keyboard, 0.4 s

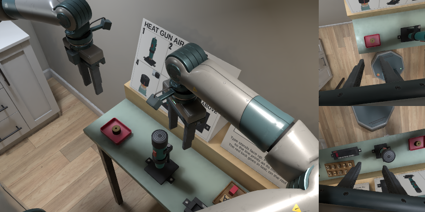R 56 627 426, 0 100 0, -46 0 89, 66. L -216 621 614, 0 100 0, 73 0 -68, 48. Camera 923, 0 76 65, 100 0 0

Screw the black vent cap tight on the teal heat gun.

esc
